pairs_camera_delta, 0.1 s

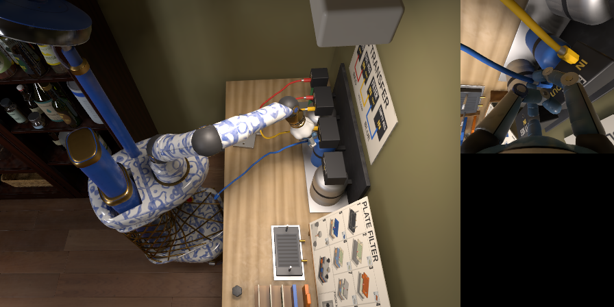R 320 -50 1358, 48 44 76, 88 -24 -42, 18, tips 0 28 101, 9 -5 139, -12 -5 139. Base. Camera 2154, -7 -50 -86

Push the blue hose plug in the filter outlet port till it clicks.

position x=+15 y=+0 z=+0 rotation rx=+0.0 ry=+0.2 rz=-0.2 grip=-14 thumb thumb_x=+0 thumb_y=-1 thumb_z=-2 index index_x=-10 index_y=+7 index_z=-2 middle middle_x=+12 middle_y=+7 middle_z=-2 | base forward=+0 left=+0 turn_left=+0.0
